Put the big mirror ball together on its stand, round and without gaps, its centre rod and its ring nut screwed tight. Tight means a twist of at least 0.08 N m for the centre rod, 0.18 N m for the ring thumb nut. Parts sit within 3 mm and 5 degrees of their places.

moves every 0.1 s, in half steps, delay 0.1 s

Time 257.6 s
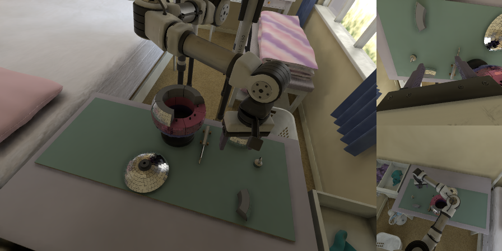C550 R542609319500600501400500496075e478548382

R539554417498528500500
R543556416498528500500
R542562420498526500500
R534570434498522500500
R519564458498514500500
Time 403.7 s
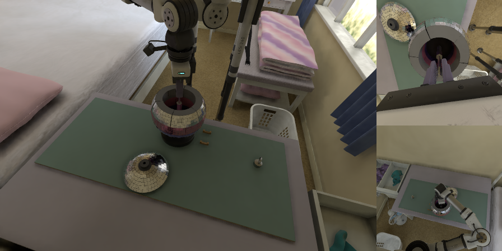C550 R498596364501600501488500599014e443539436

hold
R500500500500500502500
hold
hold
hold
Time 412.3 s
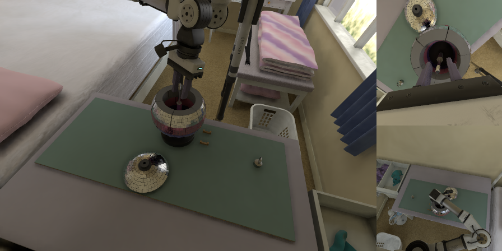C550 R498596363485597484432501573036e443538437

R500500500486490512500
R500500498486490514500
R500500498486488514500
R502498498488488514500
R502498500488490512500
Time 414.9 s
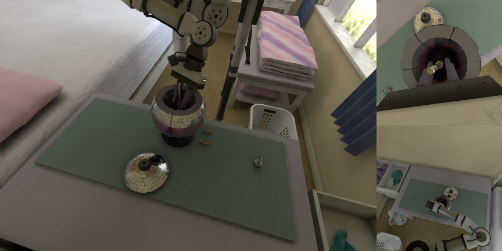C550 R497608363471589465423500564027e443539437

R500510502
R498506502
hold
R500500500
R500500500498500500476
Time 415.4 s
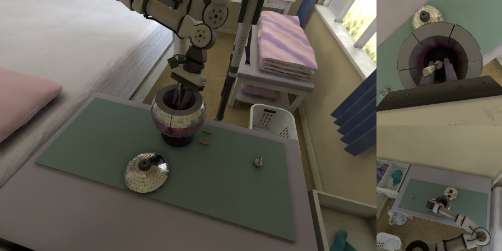C550 R497609363471589465423500564024e443540436

hold
R498500500500500500500
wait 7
R498500500500502500500
R498500500500504500500
R500500500500506500500
R500500500500506500500
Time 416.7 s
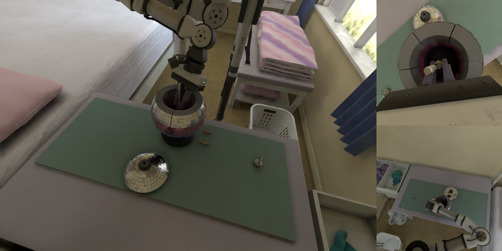C550 R497609363471589465423500564017e443540436

hold
R500500500500504500500
hold
hold
R500500500500502500500
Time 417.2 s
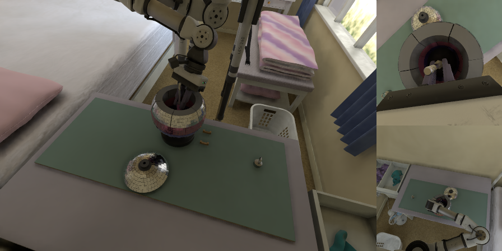C550 R497609363470589466426500567017e443540435

hold
R500500500500504500500
R500500500500504500500
R500500500500506500500
R500500500500506500500
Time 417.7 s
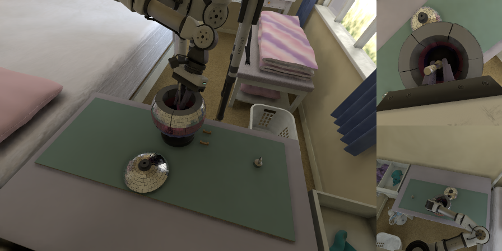C550 R497609363469589467427500568017e443540434

R500498500500506500500
R500498498500506500500
R500498498500506500500
R500498498500506500500
hold
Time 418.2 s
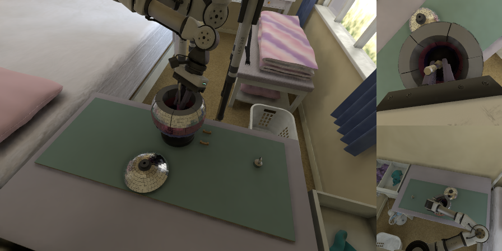C550 R497609363468589468430500572017e444540433

hold
R500498498500502500500
hold
R500498498500504500500
hold
R500498498500504500500
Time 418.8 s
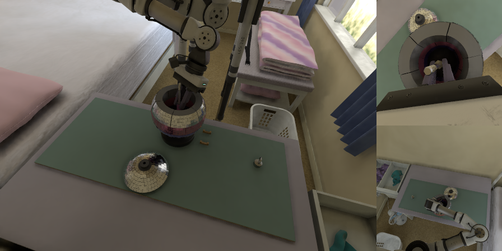C550 R497609363467589469432500573017e444540432

R500498498500504500500
R500498498500506500500
R500498498500506500500
R500498498500506500500
R500498498500506500500
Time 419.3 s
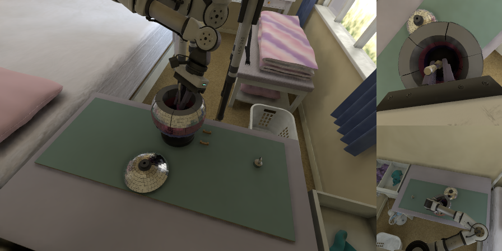C550 R497609363466589470435500576017e444540431

R500498500500506500500
R500498500500506500500
hold
hold
hold
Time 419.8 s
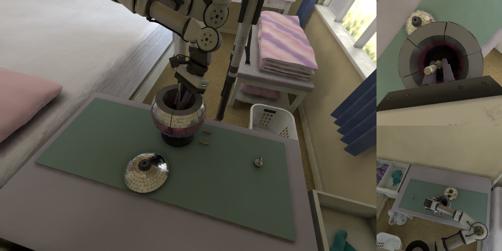C550 R497609363465589472438500578017e445540429

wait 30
R500498500500500500523
hold
hold
hold
hold
R500502500
R500500500
R500492500
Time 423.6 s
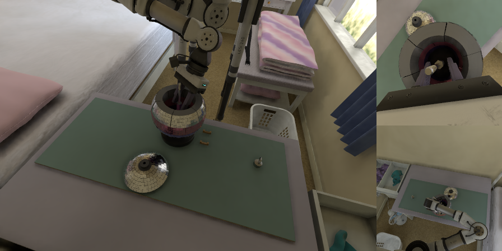C550 R497609363464589472438500578040e445540429

R502484500
R502478500
R502476500
R502470498
R502464500
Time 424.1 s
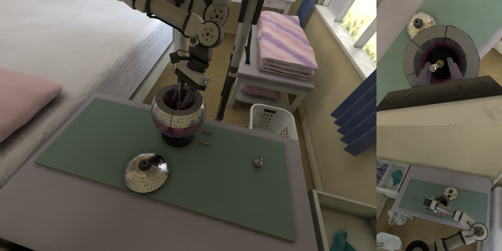C550 R498605363464589472438500578040e445538430

R500460502
R501456504
R500450502
R500446500
R500442500
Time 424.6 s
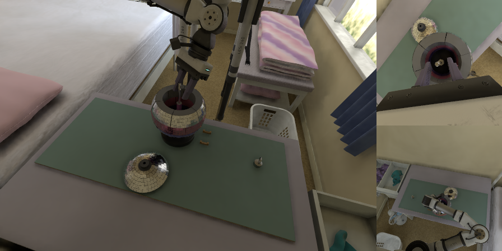C550 R498595363465589472438500578040e446533432

R498442500
R498442500
R498450500
R500470500
hold
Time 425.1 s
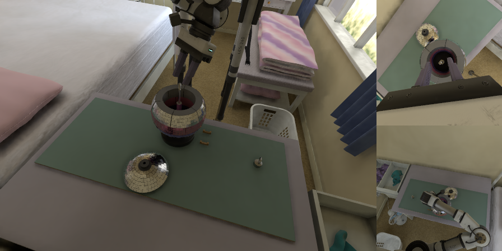C550 R498581364465589472438500578040e447527436

R500500500
hold
R500500500500500500503
R494500491502496498500
R488500478507492493507
R478498463513486490500
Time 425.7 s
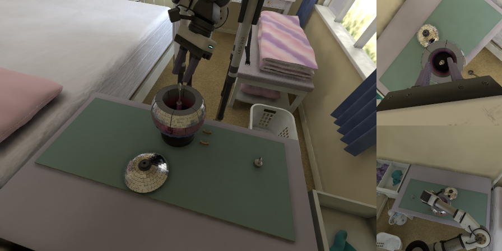C550 R497579362466590472436500577043e447527436

R472496452516480485504
R467494445515476483500
R464494443517476483503
R464500443516476485500
R469510444516476485500
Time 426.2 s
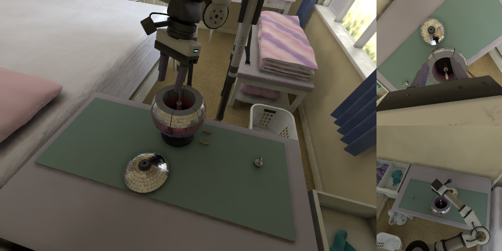C550 R489578350483597481424499564054e445534433

R466524443516476487500
R461536437515474491500e506540452
R461546433511474494500
R463554435509474494500
R464556439510474496500
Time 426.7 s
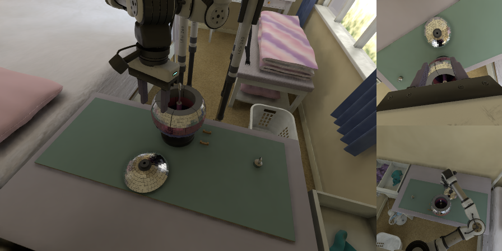C550 R480586334495599491411500546054e447542422

R466556439510474496500
R471560444510478496500
R474568454508480497500
R481578469506486497500
R489586480
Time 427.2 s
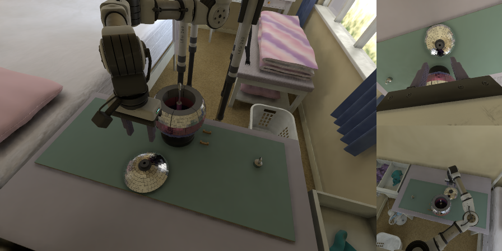C550 R473602321500600499404500527054e451551410

R494594491
R497598496
R498582500
R498556500
R500536502
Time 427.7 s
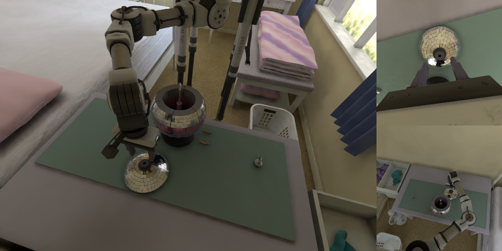C550 R471624319501600500403500526054e452562408

R502530500
R502526500
R500522500
R498514500
R498510500
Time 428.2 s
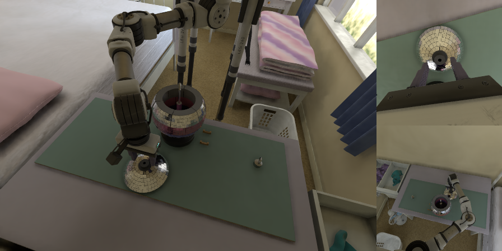C550 R472631319500600500403500526054e452566408

R498506500
R500504500
hold
hold
R500500500500500500503
R500502500
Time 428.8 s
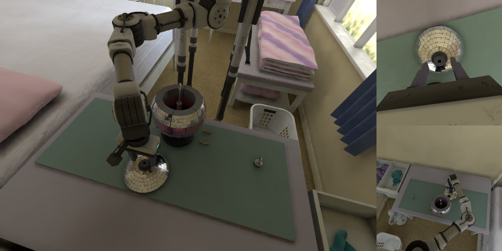C550 R471632319500600500403500526054e452567408

R500508500500498502494
R500512498
R500512500500500502487
R500510500
R500510502500500500483
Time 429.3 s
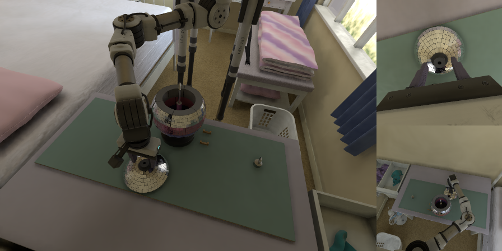C550 R471634319499600500403499525051e453567407

R500510500
R498510500
R500508500
hold
R500502500
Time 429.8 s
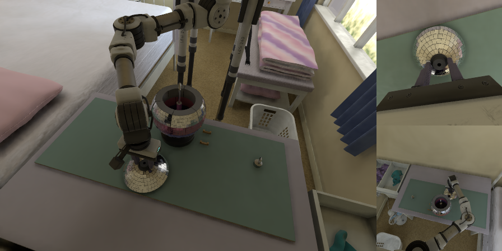C550 R471636319499600500403499525040e453568407

R498500500500500500503
hold
R500500500
R500500500500500500495
hold
R500500500
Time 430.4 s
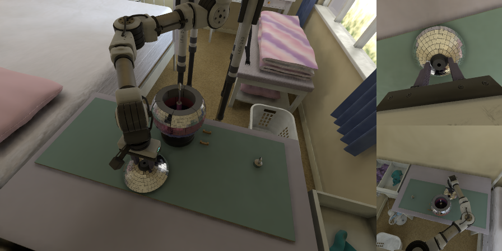C550 R471636319499600500403499525043e453568407

R500500500500500500505
hold
hold
R500500500500500500462
hold
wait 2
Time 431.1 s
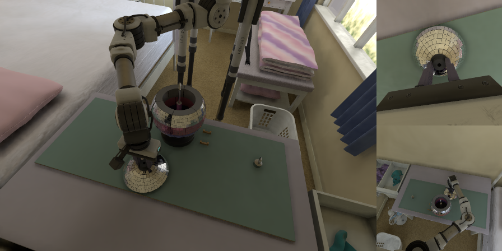C550 R471636319499600500403499525030e453568407

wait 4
R500496500
R500490498
R500480498
R500472500
R500464500
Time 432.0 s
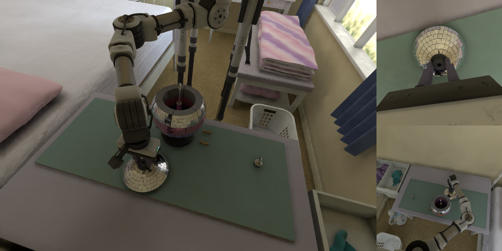C550 R471634319499600500403499525029e453568407

R498456500
R500442500e494478503
R502430502
R502422502
R504416501
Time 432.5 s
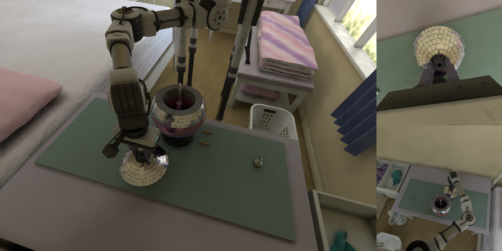C550 R471620319499600500403499525029e452562408

R504420499
R502422500
R500422500
R501420504
R506420511
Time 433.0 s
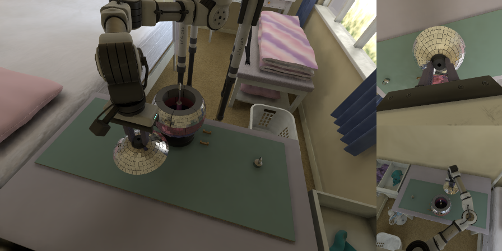C550 R472600320499600500403499525029e453552408

R511422518
R514424526
R513426530
R518428534e496448525
R524432537e499442529
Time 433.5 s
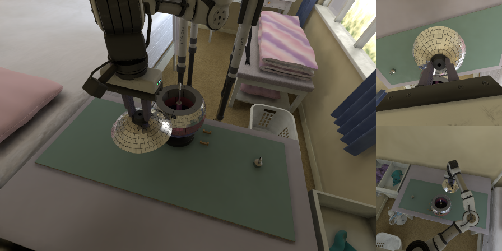C550 R475581325499600500403499525029e453542410

R529438542
R530450548
R531458554
R536470559
R541480564
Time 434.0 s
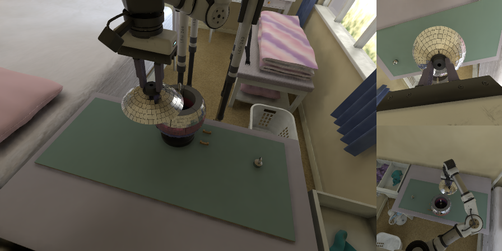C550 R482568337499600500403499525029e452531418

R541488566
R540496568
R538500571
R540500568
R543500564
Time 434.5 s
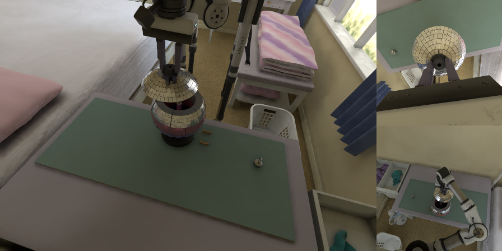C550 R492566354499600500403499525029e449528429

R534500549
R522500535
R509504517
R503510506
R500510498
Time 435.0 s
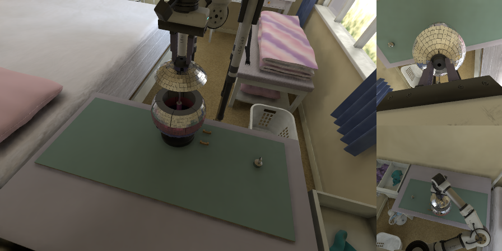C550 R498566363499600500403499525029e447527435

R500510498
R498508500
R498508502
R498508502
R500508500
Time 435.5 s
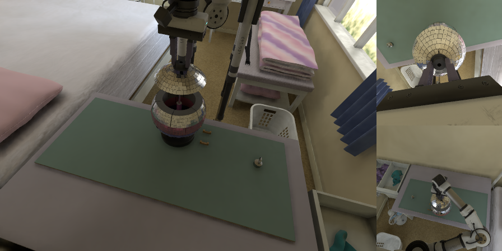C550 R498569364499600500403499525029e447528435

R500506500
hold
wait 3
R500502500
R500504498
R500504498
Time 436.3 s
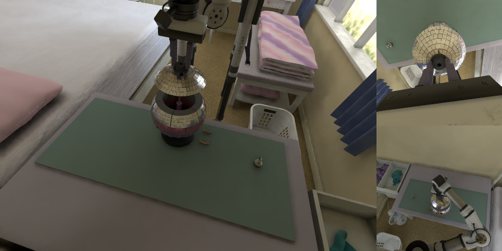C550 R498570364499600500403499525029e446529435

R500504500
R500504500
R498504500
hold
R500504500
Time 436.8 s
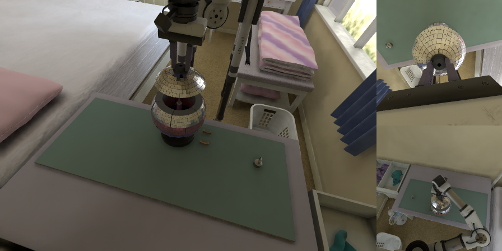C550 R498571363499600500403499525029e446530435

R500504500
R500504500
R500504500
R500506500
R500506500
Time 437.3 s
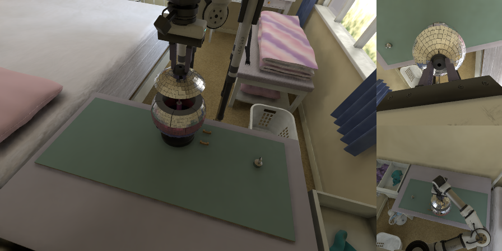C550 R498572363499600500403499525029e446530435

R500506500
R500506500
R500506500
R500508498
R500510498
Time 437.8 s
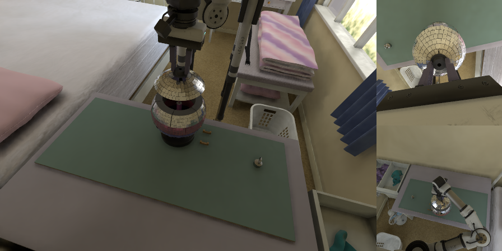C550 R498574363499600500403499525029e446531435

R498510500
R498508500
R498508500
R500510500
R500512500
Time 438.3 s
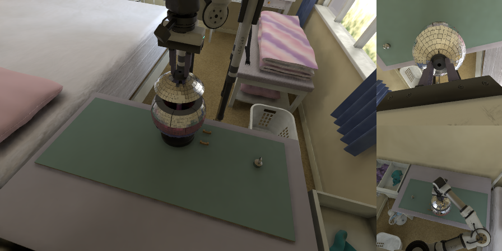C550 R498576363500600500403500525029e445532435

R500512500
R500510500
R500512500
R500512500
R500512500
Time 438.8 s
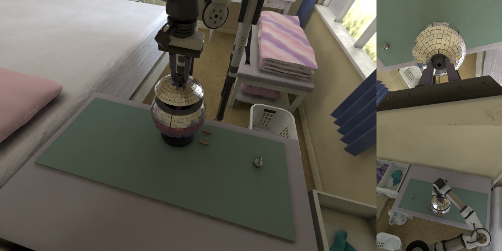C550 R498580363499600500403499525029e445533435

R502512500
R502512500
R502512500
R500512500
R500512500
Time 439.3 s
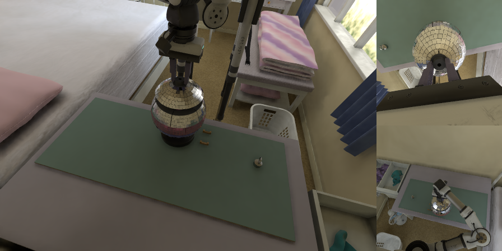C550 R498583363499600500403499525029e444535435

R500510500
R500510500
R500510500
R500508500
R500506500
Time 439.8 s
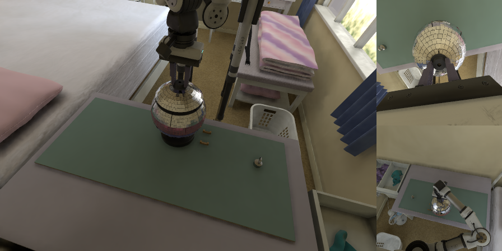C550 R498586363499600500403499525029e444536435

R500506500
hold
R498504500
R498504500
R498506500
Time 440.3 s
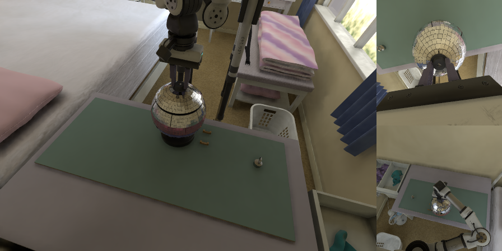C550 R498587363499600500403499525029e444536435

hold
R500504500
hold
R500504500
hold
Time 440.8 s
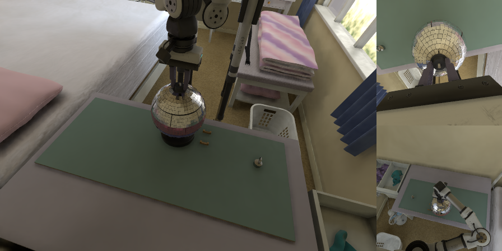C550 R498588363499600500403499525029e444537435

R500504500
hold
R500504502
hold
R500502500
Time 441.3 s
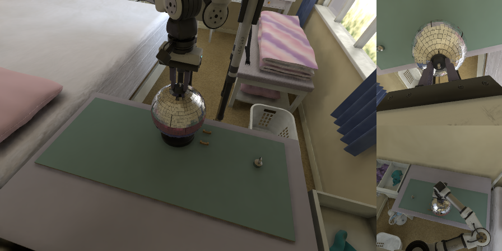C550 R498589363499600500403499525029e444537435

hold
hold
hold
hold
R500502500
hold
R500504500
hold
R500500500
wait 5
R500500500500500500523
hold
hold
hold
hold
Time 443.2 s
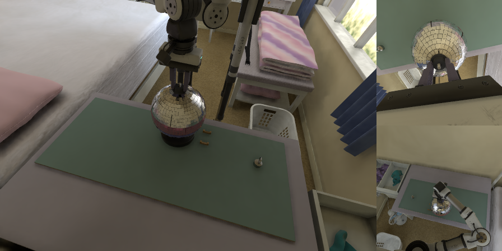C550 R498590363499600500403499525035e444538435

hold
hold
R500492500
R500482500
R500470500
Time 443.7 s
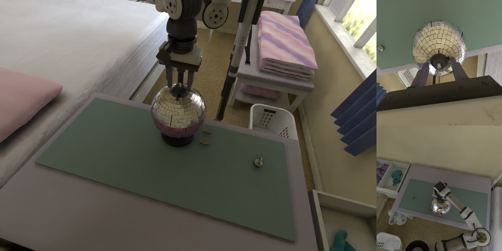C550 R498589363499600500403499525052e444537435

R502464500
R502460500
R502462500
R500468500
R500476500
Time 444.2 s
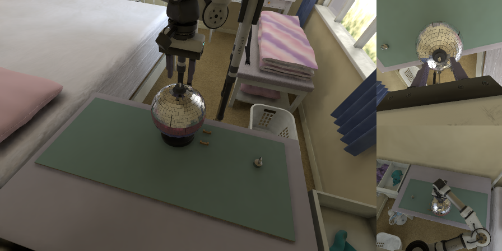C550 R498580363499600500403499525052e445533435

R500486500
R500494500
hold
hold
R519500491500492500500
R539500481500482500500
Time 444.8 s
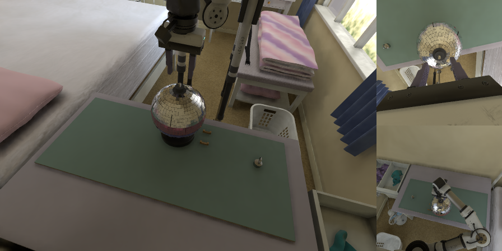C550 R498577363499600500403499525052e445532435

R560500472500474500500
R570502468500468500500
R577506465500466498500
R579508465500464498500
R577508465500464498500
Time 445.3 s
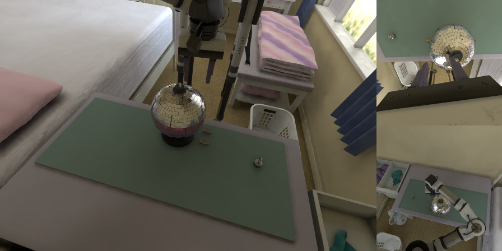C550 R512577357500600500400500503052e450531421

R576506467500464500500
R576510467500466500500
R576516467498466500500
R576528467500466498500
R572538472500468498500
